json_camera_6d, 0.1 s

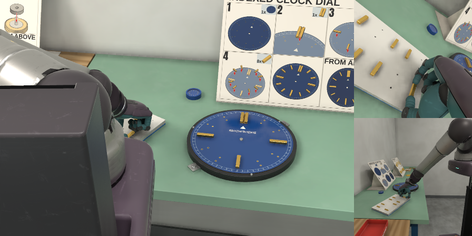R -114 47 1317, 2 82 58, 61 -47 64, 12, tips 18 27 107, 19 65 108, 7 44 66, -10 40 59, -21 40 53. Base. Camera 812, -2 -82 -58
{"arm": {"position": [-0.114, 0.047, 1.317], "rotation": [-0.793, -0.336, 0.508, 0.608, -0.471, 0.639], "gripper": 0.012, "thumb": [0.018, 0.027, 0.107], "index": [0.019, 0.065, 0.108], "middle": [0.007, 0.044, 0.066], "ring": [-0.010, 0.040, 0.059], "little": [-0.021, 0.040, 0.053]}, "base": [0.000, 0.000, 0.000]}

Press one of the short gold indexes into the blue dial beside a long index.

{"arm": {"position": [-0.110, 0.027, 1.303], "rotation": [-0.788, -0.339, 0.514, 0.615, -0.468, 0.634], "gripper": 0.000, "thumb": [0.019, 0.043, 0.100], "index": [0.020, 0.051, 0.101], "middle": [0.007, 0.044, 0.063], "ring": [-0.010, 0.041, 0.057], "little": [-0.021, 0.041, 0.051]}, "base": [0.000, 0.000, 0.000]}
